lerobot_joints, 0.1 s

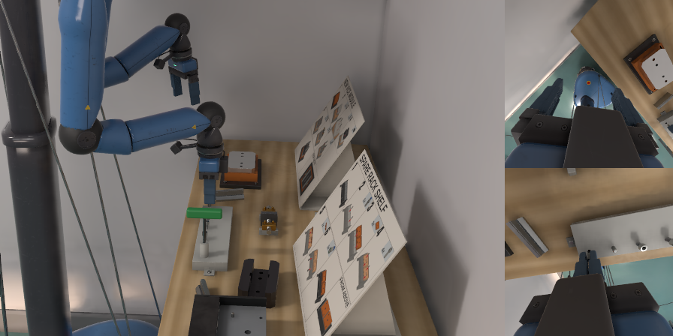R joints -21 -13 109 0 -95 29, 335 -119 919, 1 0 -100, -15 -99 0, 7. L joints 29 -19 137 0 -111 0, 296 333 1051, 12 6 -99, 48 -88 0, 94. Torso joints 845. Base. Camera 205 -1689 1700, 14 90 -40, 99 -13 4
{"right_j1.pos": -20.7, "right_j2.pos": -13.5, "right_j3.pos": 109.3, "right_j4.pos": 0.0, "right_j5.pos": -95.3, "right_j6.pos": 29.2, "right_grip.pos": 7, "left_j1.pos": 28.8, "left_j2.pos": -18.6, "left_j3.pos": 137.0, "left_j4.pos": 0.2, "left_j5.pos": -110.9, "left_j6.pos": -0.1, "left_grip.pos": 100, "t1.pos": 845.0, "forward.pos": 0.0, "left.pos": 0.0, "turn_left.pos": 0.0}

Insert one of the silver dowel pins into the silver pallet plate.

{"right_j1.pos": -22.9, "right_j2.pos": -11.6, "right_j3.pos": 110.8, "right_j4.pos": 0.0, "right_j5.pos": -98.9, "right_j6.pos": 31.4, "right_grip.pos": 0, "left_j1.pos": 28.8, "left_j2.pos": -18.5, "left_j3.pos": 136.9, "left_j4.pos": 0.2, "left_j5.pos": -110.9, "left_j6.pos": -0.1, "left_grip.pos": 100, "t1.pos": 845.0, "forward.pos": -0.1, "left.pos": -0.1, "turn_left.pos": 0.0}
